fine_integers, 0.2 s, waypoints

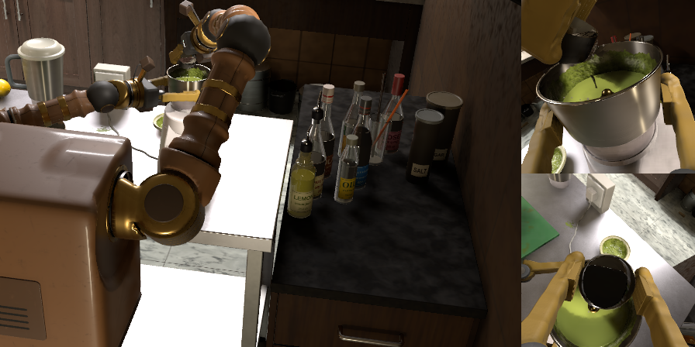R 692 -129 1200, 64 46 -62, 59 -81 0, 49. L 666 -126 1125, 66 -74 -10, -74 -67 1, 96. Camera -868 -455 1857, 85 7 -52, 12 -99 6
69202,-12944,119973,-24765,-8081,-12058,4869,66583,-12613,112506,18260,-8074,16406,9643

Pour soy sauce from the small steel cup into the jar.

69188,-12939,119986,-24770,-8081,-12057,4012,66426,-12616,112321,18263,-8077,16349,8500
